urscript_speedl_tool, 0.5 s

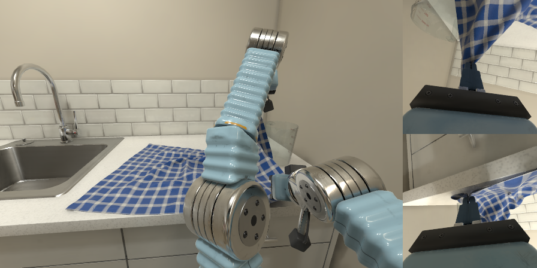R 204 263 380, 12 57 81, -99 0 14, 3. L 171 56 575, 18 54 83, -98 4 19, 2. Camera 1203, 0 29 96, 100 0 0

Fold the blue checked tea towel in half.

speedl(in_tool([-0.095, 0.013, -0.088, -0.01, -0.26, 0.00]), a=5) # right
rq_move(255) # right
speedl(in_tool([0.000, 0.000, -0.001, 0.00, 0.00, 0.00]), a=5) # left
rq_move(255) # left
